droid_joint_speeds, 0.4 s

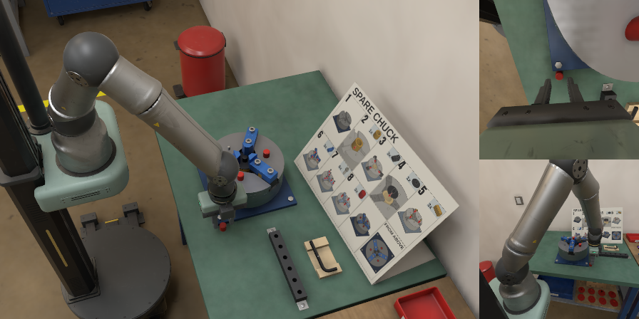R joints 71 31 30 120 -26 36 -113, 342 -311 46, 0 0 -100, 100 -1 0, 32. Torso joints 540. Base. Camera 156 -967 1140, 21 59 -78, 95 -31 1

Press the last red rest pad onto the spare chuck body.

[0.00, 0.01, -0.01, 0.00, -0.01, -0.01, 0.00, 0.71, 0.000, 0.000, 0.000, 0.000]
